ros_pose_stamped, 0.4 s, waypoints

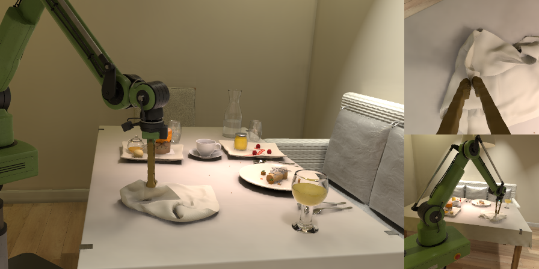R 117 -724 85, 5 2 -100, 84 54 5, 3. Camera -790 -1472 499, 82 53 -22, 55 -83 6
pose: {position: {x: 0.1172, y: -0.7235, z: 0.0851}, orientation: {x: 0.481, y: 0.877, z: 0.021, w: 0.020}}
gripper: {position: 0.0029}

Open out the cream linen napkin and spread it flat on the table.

pose: {position: {x: 0.0637, y: -0.7342, z: 0.1017}, orientation: {x: 0.479, y: 0.872, z: 0.076, w: 0.070}}
gripper: {position: 0.0024}
